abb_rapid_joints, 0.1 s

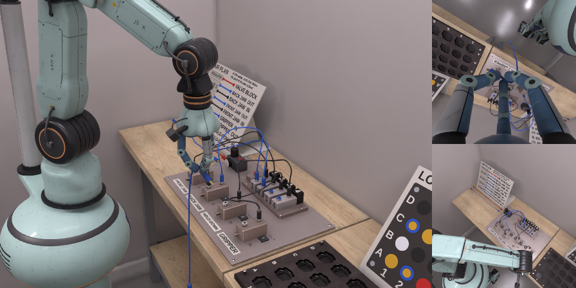R joints 59 -1 121 5 58 -142, 191 -298 282, 1 0 -100, 16 99 0, 8, tips 0 -15 146, 9 4 147, -9 4 147. Torso joints 318. Camera -279 -1015 755, 53 73 -44, 81 -59 -2
MoveAbsJ [58.9,-1.3,120.7,4.7,58.5,-141.8], vmax, fine, tool0;
g_MoveTo 7.8;
Set_thumb [0.0,-15.3,146.4];
Set_index [8.8,4.4,147.3];
Set_middle [-9.5,4.5,147.5];
Set_torso [318.3];

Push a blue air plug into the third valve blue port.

MoveAbsJ [59.1,-3.0,119.2,3.5,61.0,-141.5], vmax, fine, tool0;
g_MoveTo 4.6;
Set_thumb [0.0,-15.1,145.9];
Set_index [6.6,3.9,146.5];
Set_middle [-7.3,4.0,146.9];
